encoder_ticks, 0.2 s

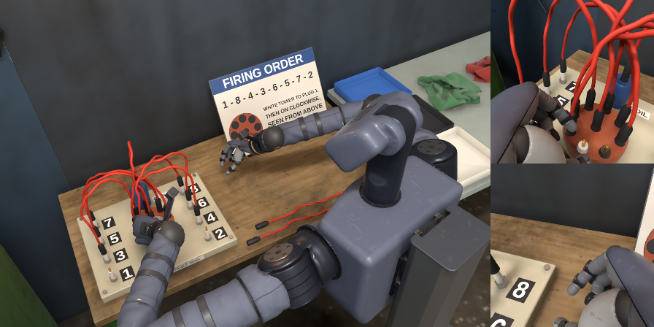R joints 74 31 -95 87 39 -37 105, 653 -22 110, 10 60 -79, 98 -19 -1, 16, tips 15 25 124, 15 68 125, 7 44 71, -10 42 63, -22 40 56. L joints 55 77 -69 125 30 -53 118, 540 292 182, 40 -48 -78, -78 -63 -1, 17, tips 15 -25 124, 15 -69 126, 7 -44 70, -9 -39 63, -21 -39 58. Torso joints 680. Base. Camera -308 571 1218, 59 -41 -70, -62 -78 -6
2896,2399,972,3038,2487,1625,3243,16,15,25,124,15,68,125,7,44,71,-10,42,63,-22,40,56,2674,2923,1261,3468,2386,1450,3393,17,15,-25,124,15,-69,126,7,-44,70,-9,-39,63,-21,-39,58,680,0,0,2048

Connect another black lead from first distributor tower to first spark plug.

2911,2464,949,3138,2463,1527,3239,17,15,24,124,15,69,125,7,44,72,-10,42,64,-21,40,58,2768,2881,1232,3489,2492,1344,3263,17,15,-25,124,15,-69,126,7,-44,72,-10,-39,65,-21,-39,59,680,0,0,2048
